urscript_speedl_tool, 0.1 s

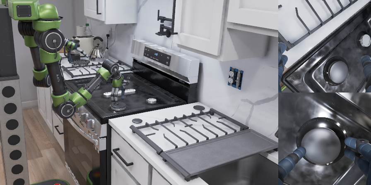R -99 681 1776, 9 100 -1, -42 2 -91, 68, tips 0 -42 145, 12 43 147, -12 43 147. L -437 557 2288, 41 85 33, 91 -33 -25, 126, tips 0 75 145, 12 -74 147, -12 -74 147. Base. Camera 725, 1 34 94, 100 -3 0

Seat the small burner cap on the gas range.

speedl(in_tool([0.051, 0.057, -0.007, 0.10, 0.33, -0.20]), a=5) # right
rq_move(117) # right
set_thumb([0.000, -0.035, 0.000]) # right
set_index([0.000, 0.000, 0.000]) # right
set_middle([0.000, 0.018, -0.001]) # right
speedl(in_tool([-0.140, 0.189, 0.028, -0.20, 0.00, 0.56]), a=5) # left
rq_move(0) # left
set_thumb([0.000, 0.000, 0.000]) # left
set_index([0.000, 0.000, 0.000]) # left
set_middle([0.000, 0.000, 0.000]) # left
set_base([0.000, 0.000, 0.00])
